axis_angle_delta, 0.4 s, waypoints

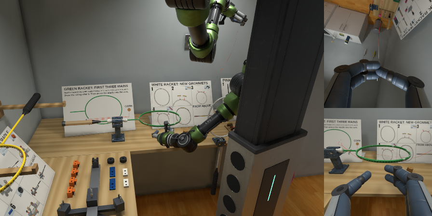R 417 99 910, 92 -30 -24, -28 -95 10, 29, tips 0 -24 145, 12 22 146, -12 22 146. L 450 -408 1435, -29 -79 -54, 96 -26 -14, 0, tips 0 5 128, 12 -5 130, -12 -4 130. Base. Camera -555 660 1561, 79 -45 -42, -49 -87 3

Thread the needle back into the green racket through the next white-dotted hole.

right position: 0.0 0.0 0.0; gripper: 2.9; thumb: 0.0 0.0 0.0; index: 0.0 0.0 0.0; middle: 0.0 0.0 0.0
left position: 0.0 0.0 0.0; thumb: 0.0 -0.2 -0.1; index: 0.0 0.2 -0.1; middle: 0.0 0.2 -0.1
base: 0.0 0.0 0.0
